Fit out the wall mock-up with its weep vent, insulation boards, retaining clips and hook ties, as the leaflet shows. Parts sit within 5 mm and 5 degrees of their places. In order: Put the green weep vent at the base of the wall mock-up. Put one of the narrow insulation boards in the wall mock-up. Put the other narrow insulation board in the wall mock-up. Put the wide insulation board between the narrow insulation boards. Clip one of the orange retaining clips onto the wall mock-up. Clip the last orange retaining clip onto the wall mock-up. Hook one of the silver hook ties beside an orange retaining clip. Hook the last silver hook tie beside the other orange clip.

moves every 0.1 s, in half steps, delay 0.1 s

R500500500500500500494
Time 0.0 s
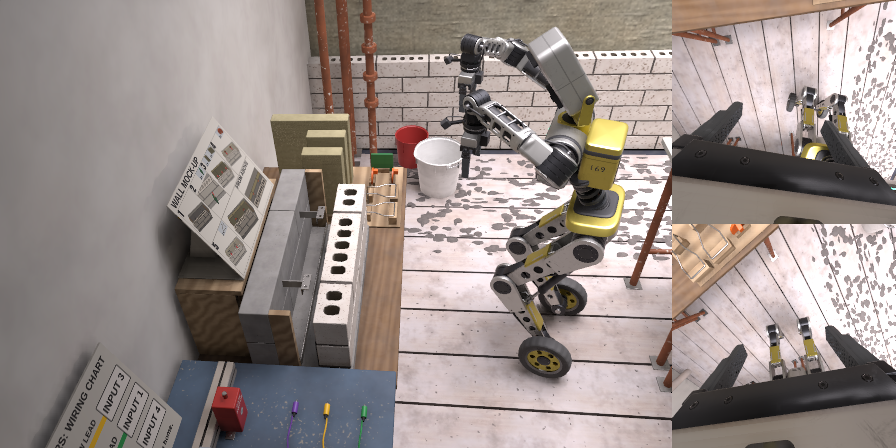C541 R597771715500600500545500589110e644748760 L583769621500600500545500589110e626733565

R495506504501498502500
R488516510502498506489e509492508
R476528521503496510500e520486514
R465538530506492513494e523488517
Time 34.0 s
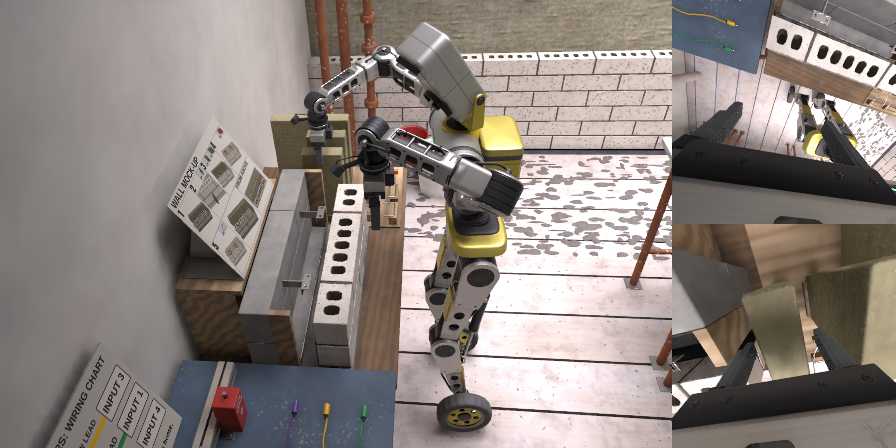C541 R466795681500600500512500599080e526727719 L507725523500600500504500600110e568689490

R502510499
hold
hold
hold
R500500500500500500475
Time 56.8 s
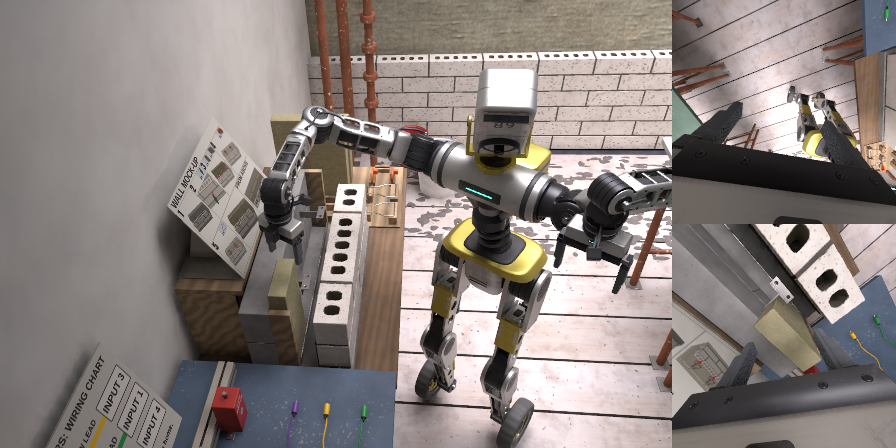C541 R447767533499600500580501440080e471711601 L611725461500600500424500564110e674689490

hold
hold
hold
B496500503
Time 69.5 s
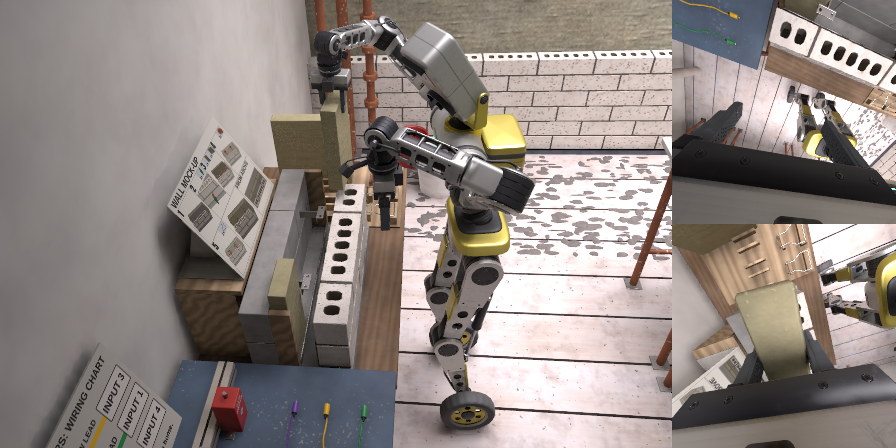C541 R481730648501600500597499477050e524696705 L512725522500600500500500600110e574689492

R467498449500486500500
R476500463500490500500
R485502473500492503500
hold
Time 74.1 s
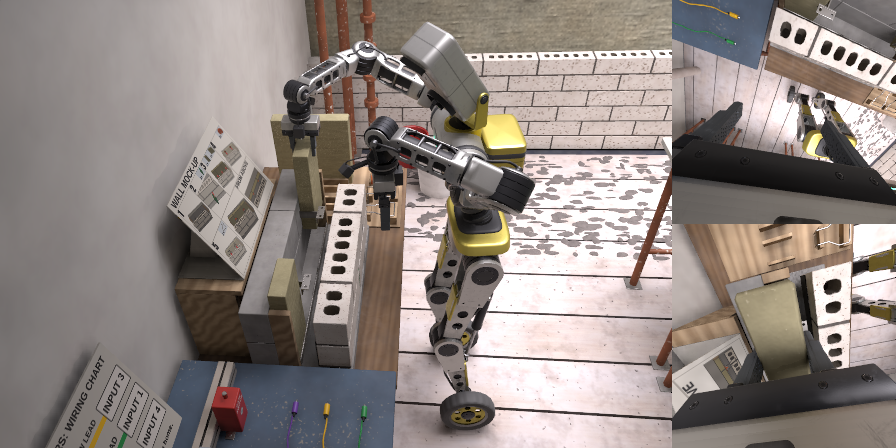C541 R456761637499600500599501487050e506708689 L512725522500600500500500600110e574689491

R500542503e498510504
R498542501
R499542498
R498544501
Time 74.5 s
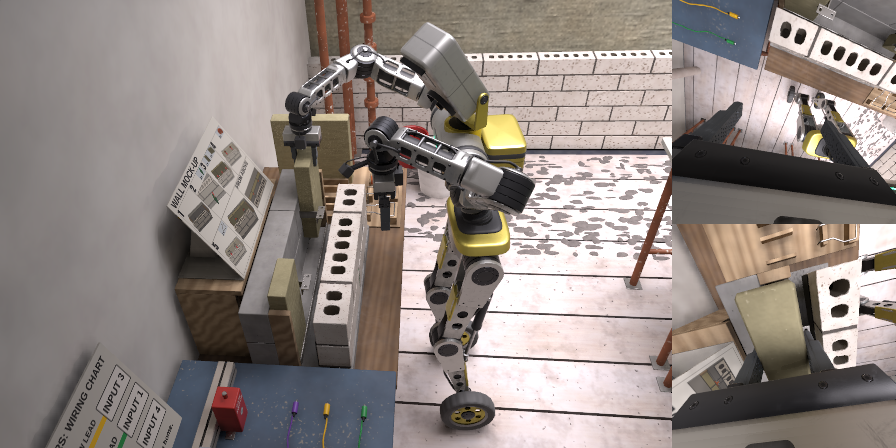C541 R456772637499600500599501487050e505713690 L512725522500600500500500600110e574690492

R497540503
R498532501
R499522498
R499516498
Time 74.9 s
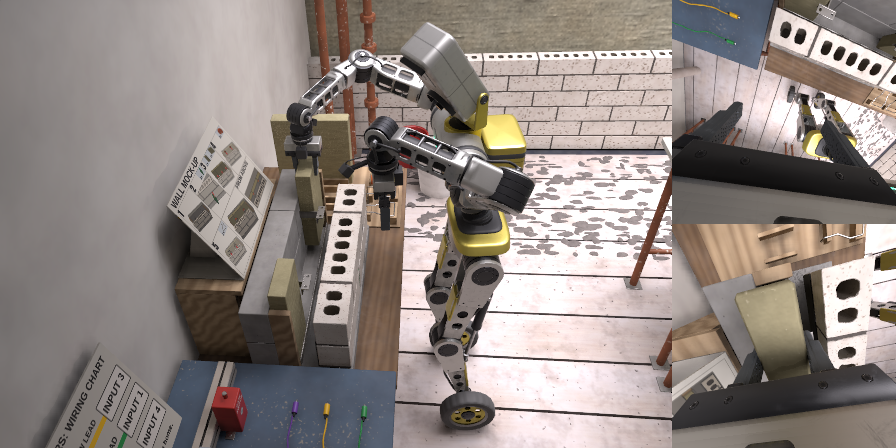C541 R456780638499600500599501487050e504716691 L512725522500600500500500600110e574690492

hold
hold
hold
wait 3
R497498500
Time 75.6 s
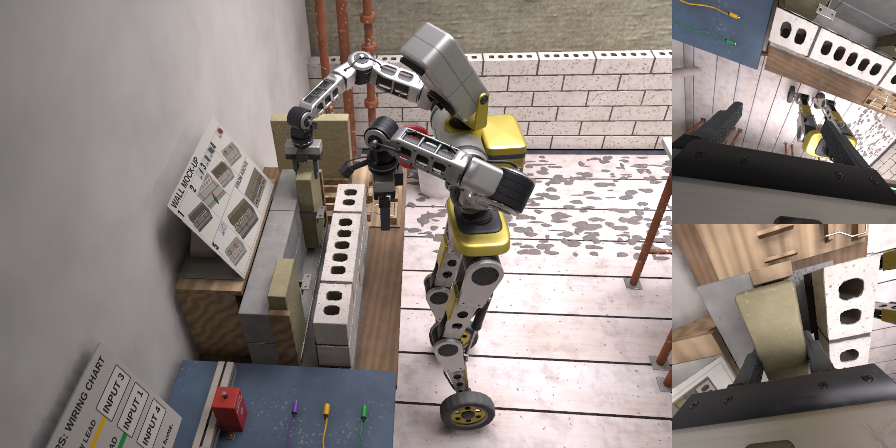C541 R456782637500600500599500487050e504717691 L512725522500600500500500600110e574690492

hold
hold
hold
R500502500
R500506500
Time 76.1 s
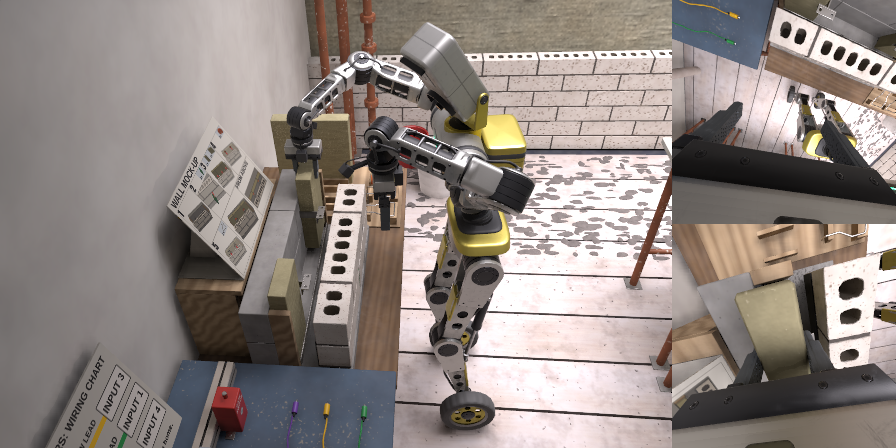C541 R456782637500600500599500487050e504717691 L512725522500600500500500600110e574690492

R500510500
R499510498
R499512498
R498516501
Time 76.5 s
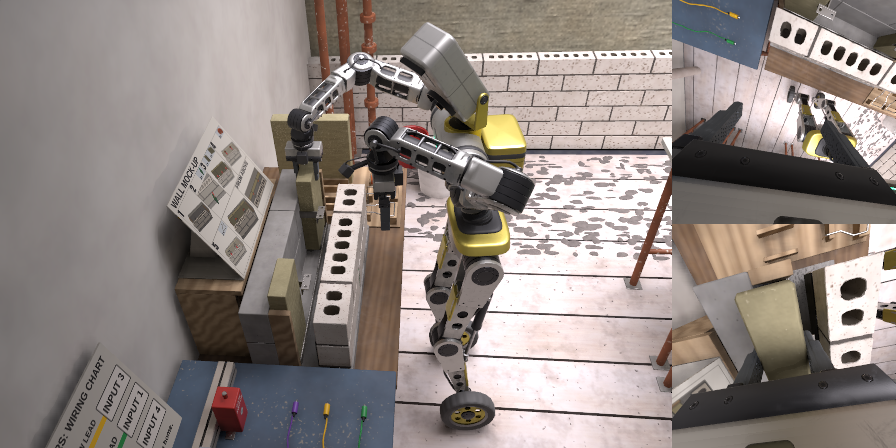C541 R456784637499600500599501487050e504718691 L512725522500600500500500600110e574690492

R498516501
R498514501
R500514500
R500512500
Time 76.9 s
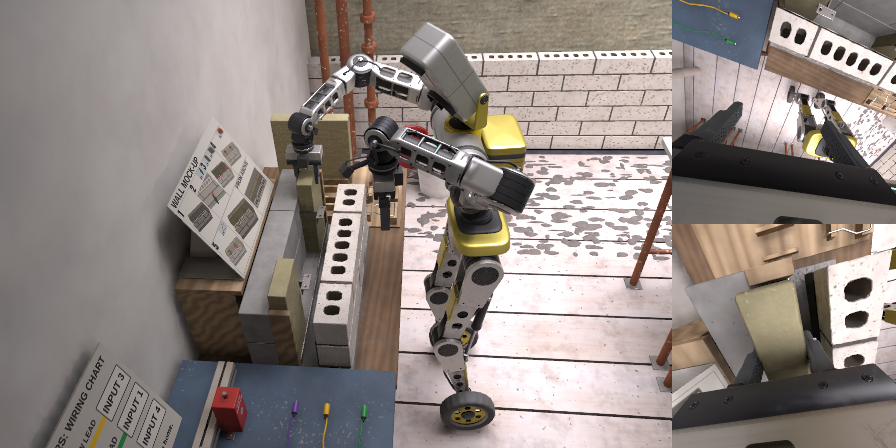C541 R456787637500600500599500487050e503719691 L512725522500600500500500600110e574690492

R498510501
R497506500
hold
hold
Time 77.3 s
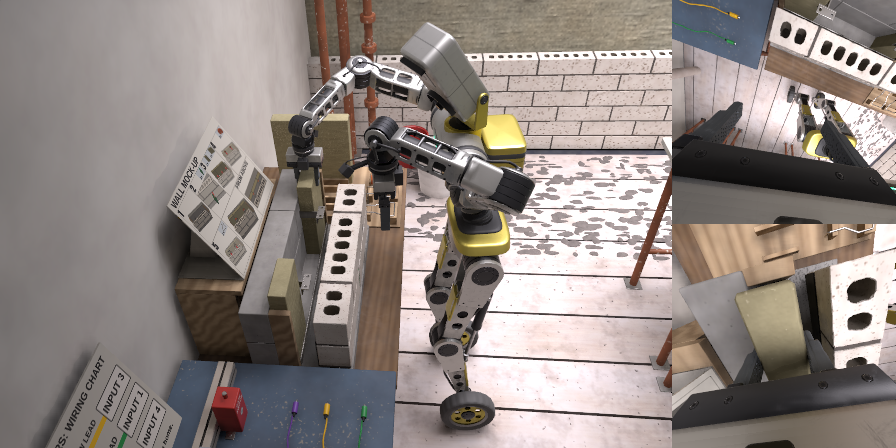C541 R456789637500600500599500487050e503720690 L512725522500600500500500600110e574690492

R500500500
hold
R498502501500498500530
hold
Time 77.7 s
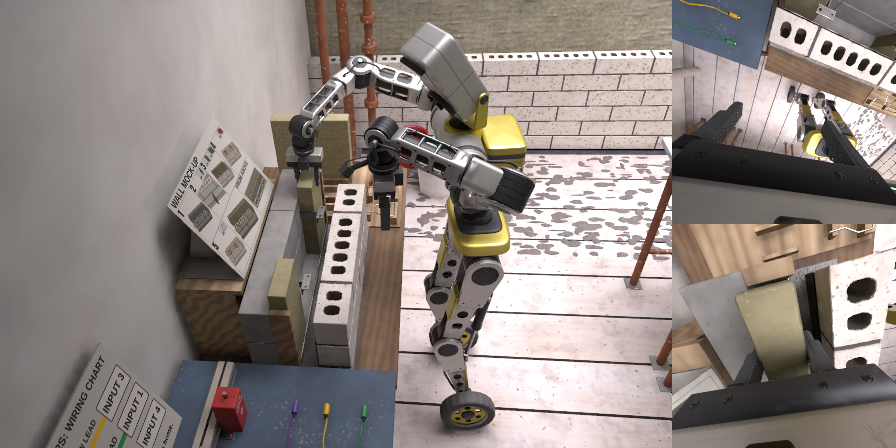C541 R456789638500600500599500488058e503720691 L512725522500600500500500600110e574690492

R500500500501500502500
hold
hold
hold
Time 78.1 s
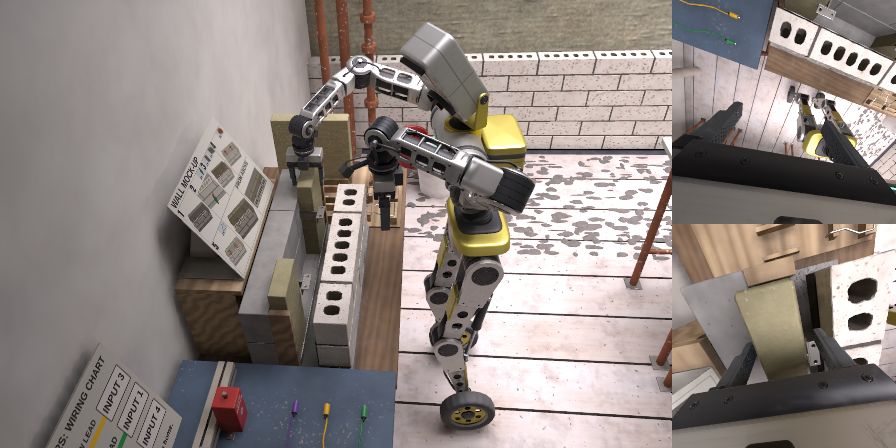C541 R456789638499600501599501488080e503720690 L512725522500600500500500600110e574690492

hold
hold
hold
R500502500
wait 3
R502488499
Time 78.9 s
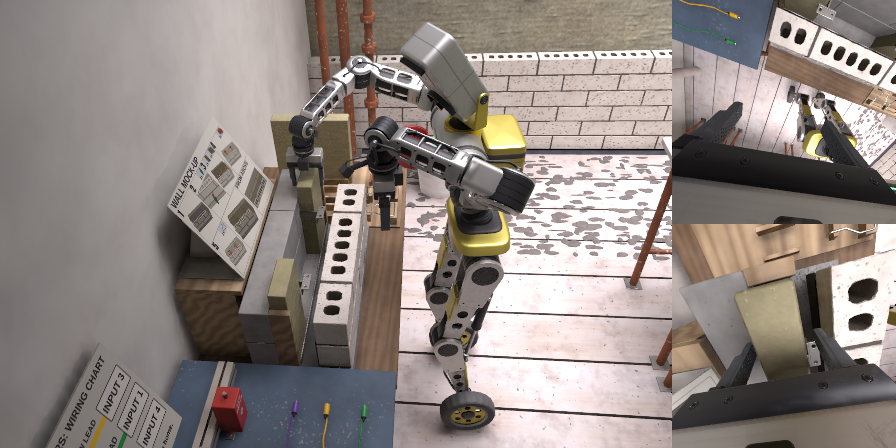C541 R456789638499600501599501488080e503720691 L512725522500600500500500600110e574690492

R503472500
R503452500
R503440500499502498500
R500444503499508498500
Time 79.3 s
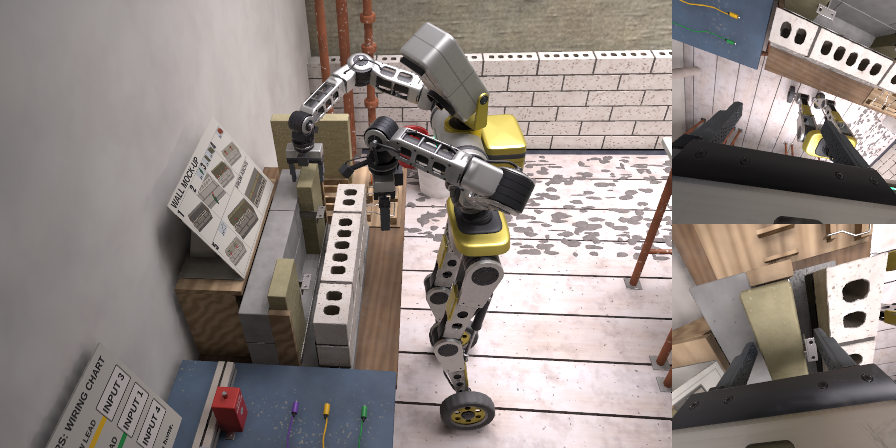C541 R457784638499600501599501488080e504718691 L512725522500600500500500600110e574690492

R501458507499516498500e508474503
R501474517499524498500
R502486530500528500500
R502494543500530500500
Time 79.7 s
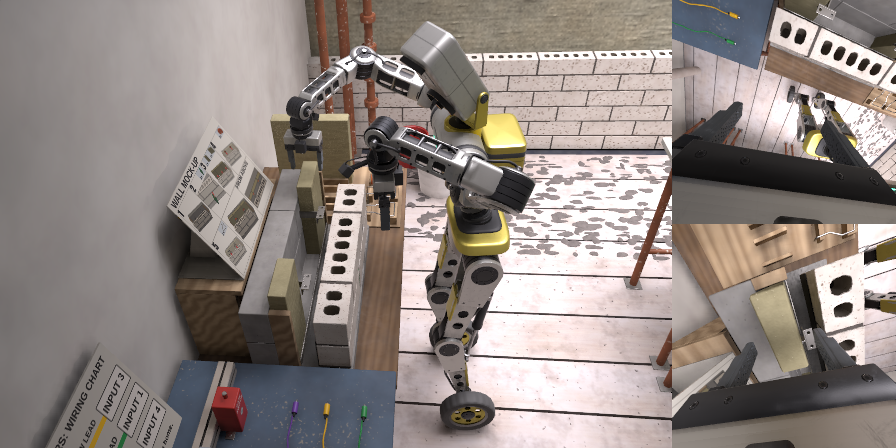C541 R457774640500600499596500474080e507712694 L512725522500600500501500600110e574689491

R502494551500530500500
R504494563500530500500
R506496571500530500500
R507496576502530499500
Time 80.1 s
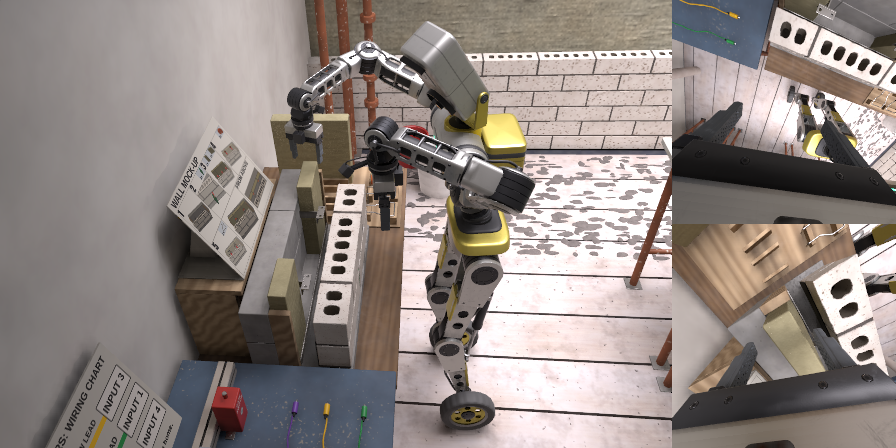C541 R457772653500600499588500452080e512713702 L512725522500600500500500600110e574689491

R505494577502530499500
R504494576500528500500
R504496576500528500500
R504498576500530500500e530500529
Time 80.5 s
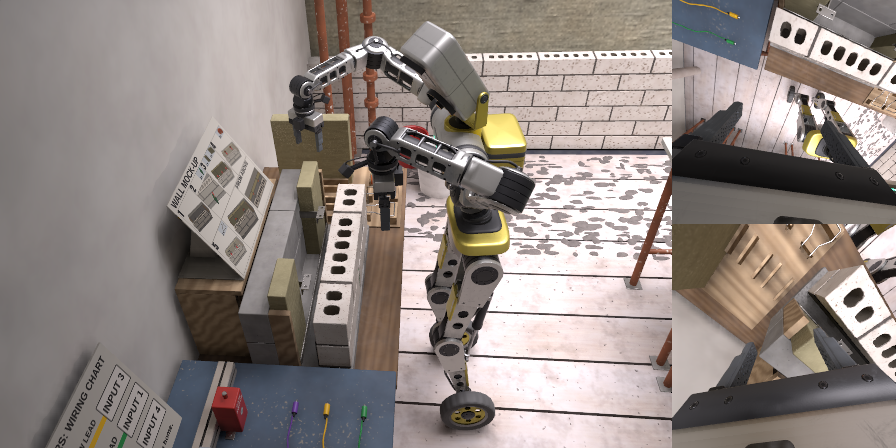C541 R458771667500600499577500436080e517713709 L512725522500600500500500600110e574689491

R501500572500530500500
R502500570500530500500
R502500570502530499500
R500502568502530499500
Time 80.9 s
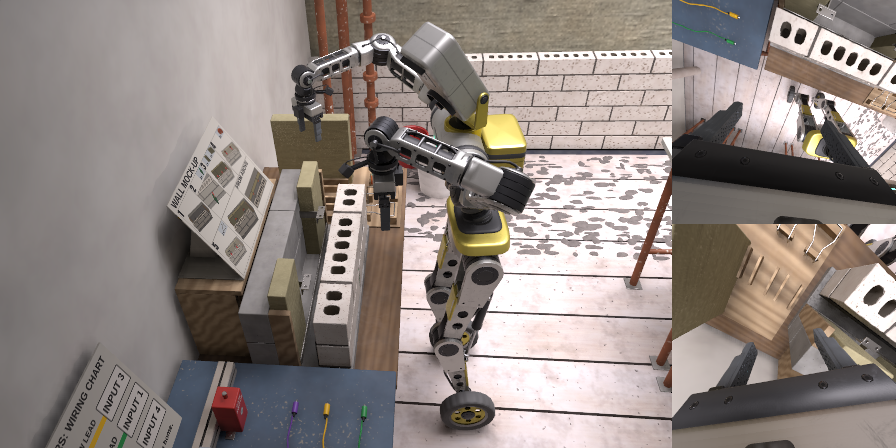C541 R459771683500600499560499420080e523714716 L512725522500600500500500600110e574689491

R498506565500528500500
R496508566500528500500
R496510566500530500500
R496510566500530500500
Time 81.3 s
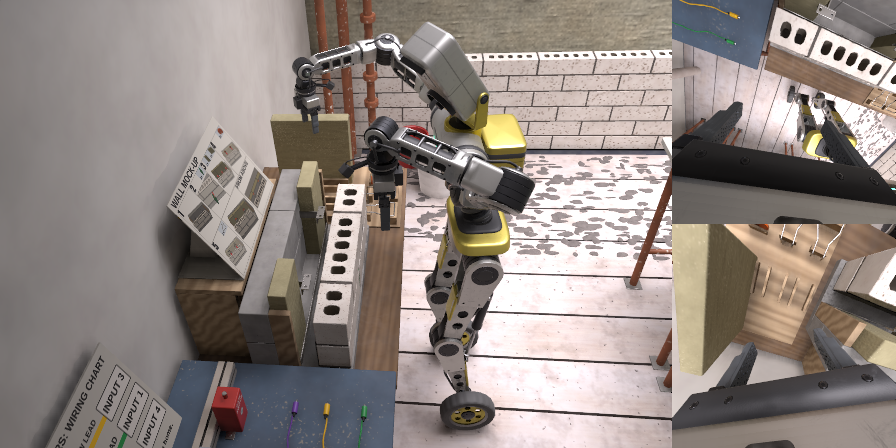C541 R458772700500600499538499408080e528717720 L512725522500600500500500600110e574689491

R496512569503530500500
R494512570503530500500
R493514572500528500500e500504500
R494516573500528500500
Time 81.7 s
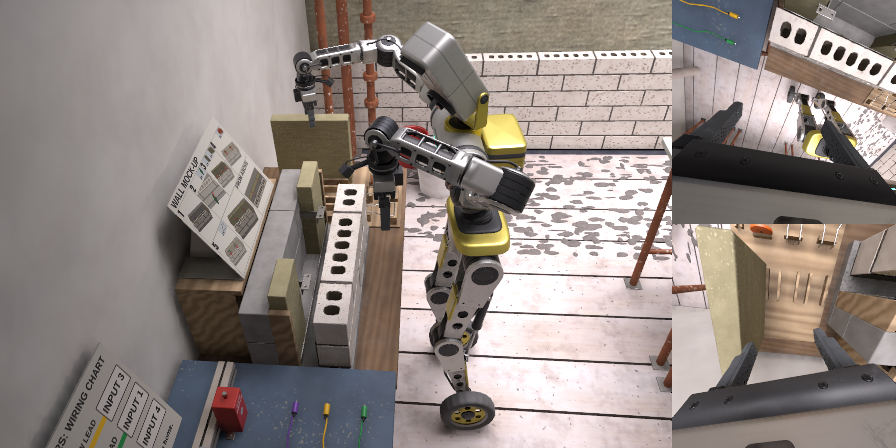C541 R457775714500600500519500402080e529719721 L512725522500600500500500600110e574689491

R491516573500528500500
R492516567500528500500
R494514558501524502500
R495510544501516502500
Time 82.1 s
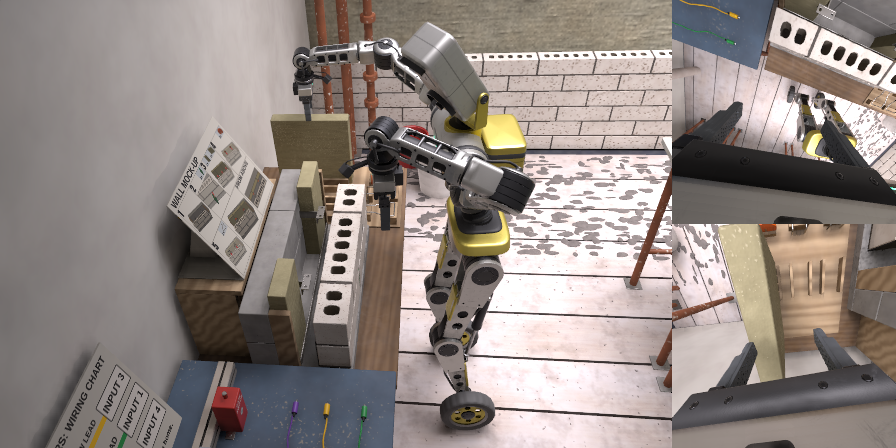C541 R455778729500600499497499400080e526721720 L512725522500600500500500600110e574689491

R496508529500510500500
R499504514502506499500
hold
hold
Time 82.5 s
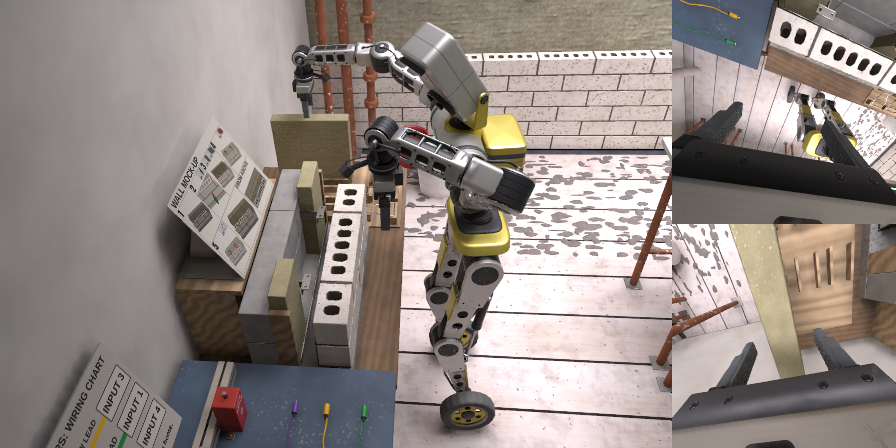C541 R454780736500600499488499401080e524723719 L512725522500600500500500600110e574689492

R500508500
R498516501
R498528501
R497536500
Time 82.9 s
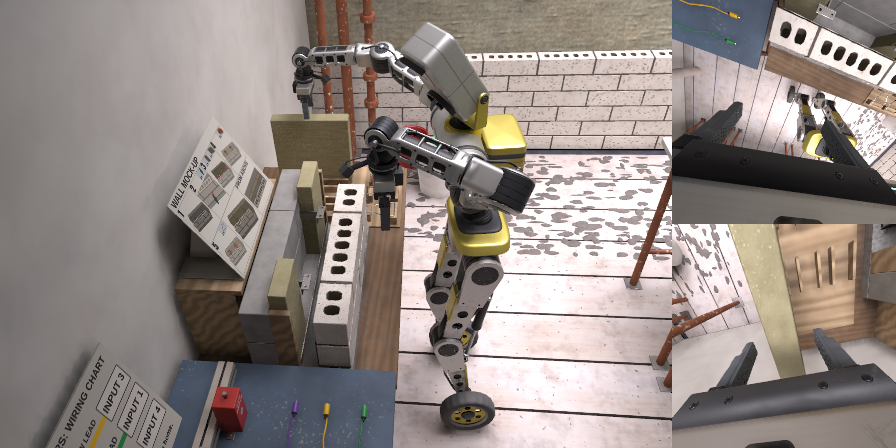C541 R454782737500600500487500401080e524723719 L512725522500600500500500600110e574689492

R500542500
R500544500501500502500
R501542502
R501536502
